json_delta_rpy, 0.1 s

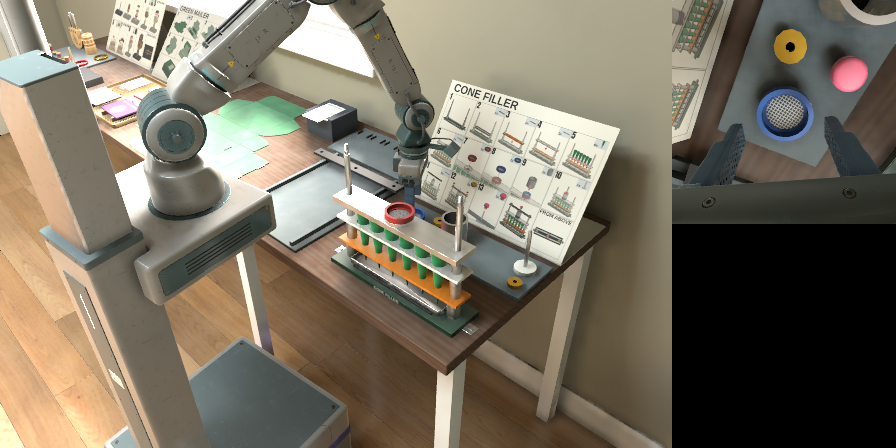R 488 -247 68, 0 0 -100, -92 -40 0, 68. Base. Camera -469 -913 832, 59 57 -58, 66 -75 -7

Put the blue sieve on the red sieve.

{"arm": {"position": {"x": -0.4, "y": 0.3, "z": -5.1}}}
